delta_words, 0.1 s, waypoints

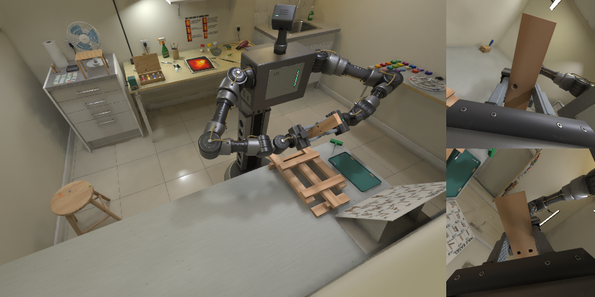R 429 653 723, 91 0 41, -36 -49 80, 47. L 446 624 713, -91 0 -41, -35 -49 80, 47. Base. Camera 975, -1 73 69, 100 2 0

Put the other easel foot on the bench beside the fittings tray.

R near 1 tipleft 1 open 23 L right 1 up 1 tipaway 0 close 10 B500500500
